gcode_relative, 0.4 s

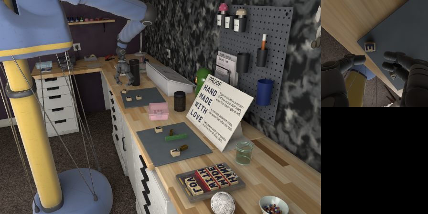R 551 217 820, -1 -1 -100, 60 -80 0, 41, tips 0 -33 159, 15 31 161, -15 31 160. Base. Camera -35 -1573 1460, 41 82 -41, 89 -46 -4

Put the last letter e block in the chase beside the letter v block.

G91 G1 X3.1 Y19.6 Z-22.6 A0.0 B0.3 C5.0 S41.9
M100 (base) 0.0 -0.1 0.0
